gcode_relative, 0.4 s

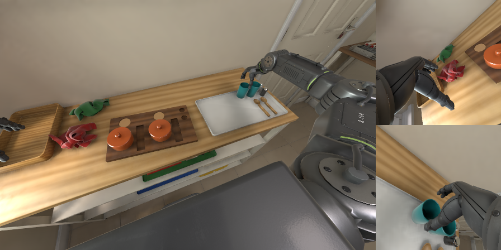R 580 -548 968, 0 0 -100, 98 -17 0, 75, tips 12 -4 104, 20 83 105, 5 83 105, -8 34 56, -18 33 50. L 432 369 1111, 0 0 -100, -100 0 0, 81, tips 13 10 103, 18 -89 104, 3 -90 105, -11 -90 102, -24 -88 86. Base. Head -20 55. Camera 120 -25 1414, 54 -20 -82, -34 -94 0

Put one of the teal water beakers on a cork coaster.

T1 G91 G1 X0.0 Y0.1 Z-21.3
